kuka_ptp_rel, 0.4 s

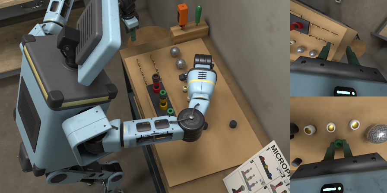R joints 113 26 -90 79 87 -88 58, 584 -149 46, 0 -1 -100, 9 100 -1, 25. L joints 149 46 -105 118 -67 88 -113, 421 198 208, 0 0 -100, 1 100 0, 50. Torso joints 406. Base. Camera 23 -818 1291, 22 52 -83, 88 -48 -6

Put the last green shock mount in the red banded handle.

R: PTP_REL {A1 3.74, A2 0.01, A3 1.80, A4 0.09, A5 2.59, A6 -3.99, A7 0.03}
R: GRIP(0.9)
L: PTP_REL {A1 0.13, A2 -0.04, A3 0.09, A4 -0.10, A5 0.10, A6 0.12, A7 -0.03}
SET_torso({t1 -0.9})
